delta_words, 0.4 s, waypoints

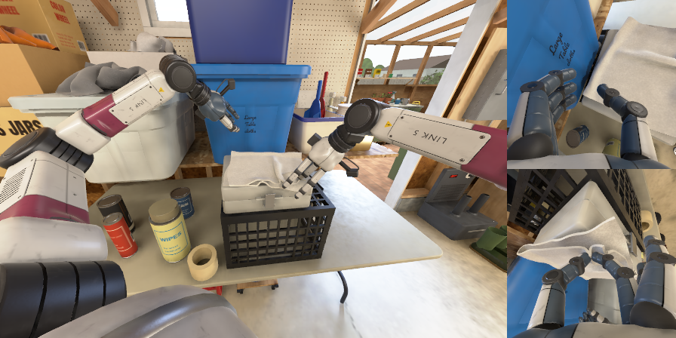R 152 262 466, -39 81 44, -50 21 -84, 0, tips 0 -10 145, 23 82 144, 0 7 148, -23 82 144. L -69 145 601, 49 67 56, 39 40 -83, 31, tips 0 18 145, 23 -31 146, 0 -31 147, -23 -31 146. Head 38 28. Camera 1420, 0 47 88, 100 0 0

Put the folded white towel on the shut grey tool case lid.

R right 5 up 22 near 4t500527483i500496501m500458469r500498501 L open 1t500500500i500499500m500500500r500499500
